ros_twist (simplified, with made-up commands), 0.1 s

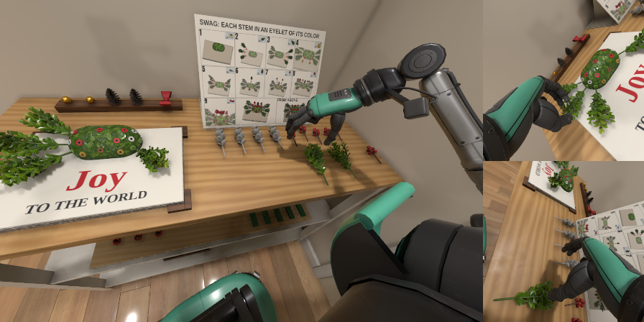R 372 -392 898, 3 -7 -100, 66 75 -4, 85, tips 15 -3 124, 24 97 125, 6 97 125, -10 40 66, -22 39 59. L 593 234 921, 7 -5 -100, -76 65 -9, 22, tips 15 -28 124, 24 -65 126, 6 -65 125, -10 -40 66, -22 -39 60. Base. Head -30 36. Camera 195 -44 1160, 51 -40 -76, -48 -87 14

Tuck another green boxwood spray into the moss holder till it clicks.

right_twist: {linear: {x: -0.051, y: -0.125, z: -0.008}, angular: {x: 0.06, y: 0.01, z: 0.70}}
right_gripper: {position: 0.085}
right_thumb: {thumb_x: 0.000, thumb_y: 0.000, thumb_z: 0.000}
right_index: {index_x: 0.000, index_y: 0.000, index_z: 0.000}
right_middle: {middle_x: 0.000, middle_y: 0.000, middle_z: 0.000}
right_ring: {ring_x: 0.000, ring_y: 0.000, ring_z: 0.000}
right_little: {little_x: 0.000, little_y: 0.000, little_z: 0.000}
left_twist: {linear: {x: 0.000, y: 0.000, z: 0.000}, angular: {x: 0.00, y: 0.00, z: 0.00}}
left_gripper: {position: 0.022}
left_thumb: {thumb_x: 0.000, thumb_y: 0.000, thumb_z: 0.000}
left_index: {index_x: 0.000, index_y: 0.000, index_z: 0.000}
left_middle: {middle_x: 0.000, middle_y: 0.000, middle_z: 0.000}
left_ring: {ring_x: 0.000, ring_y: 0.000, ring_z: 0.000}
left_little: {little_x: 0.000, little_y: 0.000, little_z: 0.000}
cmd_vel: {linear: {x: 0.000, y: 0.000}, angular: {z: 0.00}}
head: {pan: 0.00, tilt: 0.00}
